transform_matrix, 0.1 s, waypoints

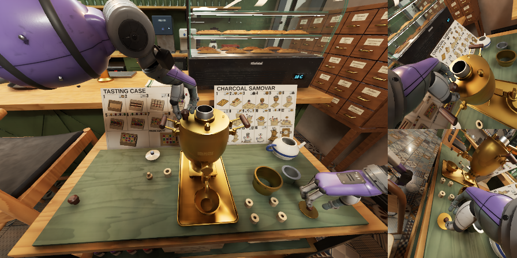R 316 -402 69, 0 0 -100, 46 89 0, 28, tips 15 26 124, 23 68 125, 6 68 126, -10 40 66. L 534 -32 287, 0 0 -100, -67 74 0, 32, tips 16 -24 124, 24 -71 125, 6 -71 125, -10 -41 60. Base. Head -8 37. Camera 196 -12 479, 79 -11 -60, -14 -99 0
right matrix: -0.889 0.459 -0.003 0.316 0.459 0.889 0.001 -0.402 0.003 -0.001 -1.000 0.069; gripper: 0.028; thumb: 0.015 0.026 0.124; index: 0.023 0.068 0.125; middle: 0.006 0.068 0.126; ring: -0.010 0.040 0.066
left matrix: -0.742 -0.671 0.001 0.534 -0.671 0.742 0.002 -0.032 -0.002 0.001 -1.000 0.287; gripper: 0.032; thumb: 0.016 -0.024 0.124; index: 0.024 -0.071 0.125; middle: 0.006 -0.071 0.125; ring: -0.010 -0.041 0.060
base: 0.000 0.000 0.000
head: -0.139 0.647

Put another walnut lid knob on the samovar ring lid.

right matrix: -0.889 0.459 -0.003 0.316 0.459 0.889 0.001 -0.402 0.003 -0.001 -1.000 0.070; thumb: 0.014 0.025 0.124; index: 0.023 0.068 0.126
left matrix: -0.741 -0.671 0.002 0.534 -0.671 0.741 0.002 -0.032 -0.003 0.000 -1.000 0.295; thumb: 0.015 -0.023 0.124; middle: 0.006 -0.072 0.125; ring: -0.010 -0.040 0.064
head: -0.137 0.644
